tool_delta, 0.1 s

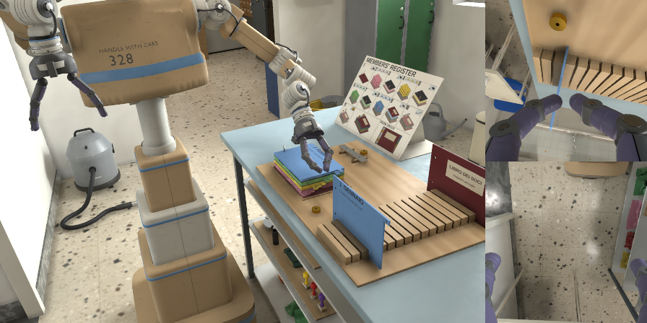R -423 285 845, 0 100 0, 94 0 34, 126, tips 0 -74 146, 0 74 147. L 167 541 973, 21 68 -71, 87 20 45, 7, tips 0 12 146, 0 -12 147. Base. Camera 679, -5 46 89, 99 10 0

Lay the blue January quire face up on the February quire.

R501500500500500500500 L509494545498495521501 B500500500
